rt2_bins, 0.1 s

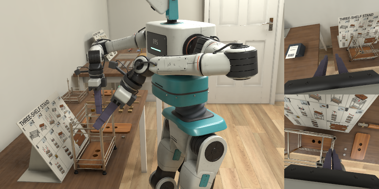R 380 -156 200, 0 0 -100, -47 -88 0, 4. L 472 233 304, 57 -29 -77, -46 -89 0, 32. Base. Camera 690 1231 729, -34 -89 -31, -93 37 -4

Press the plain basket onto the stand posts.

0 128 128 128 128 128 128 192 128 128 128 128 128 128 190 128 128 128
